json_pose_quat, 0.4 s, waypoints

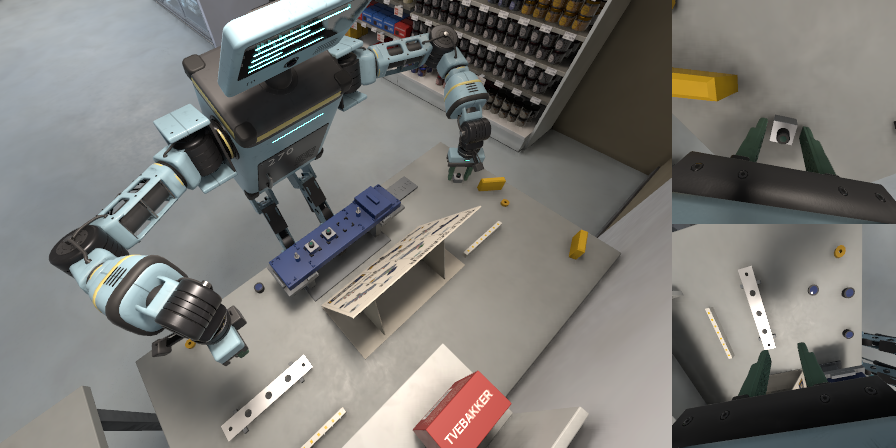R 499 -426 243, 0 0 -100, -100 1 0, 38. L 432 467 20, 0 1 -100, -70 -71 -1, 46. Base. Camera 773 -331 887, -46 32 -83, 64 76 -7
{"right": {"position": [0.499, -0.426, 0.243], "rotation": [0.001, -0.703, 0.712, -0.001], "gripper": 0.038}, "left": {"position": [0.432, 0.467, 0.020], "rotation": [0.003, -0.925, 0.381, 0.000], "gripper": 0.046}, "base": [0.000, 0.000, 0.000]}

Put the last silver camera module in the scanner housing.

{"right": {"position": [0.499, -0.425, 0.243]}, "left": {"position": [0.432, 0.467, 0.019], "rotation": [0.003, -0.926, 0.379, 0.000], "gripper": 0.000}}
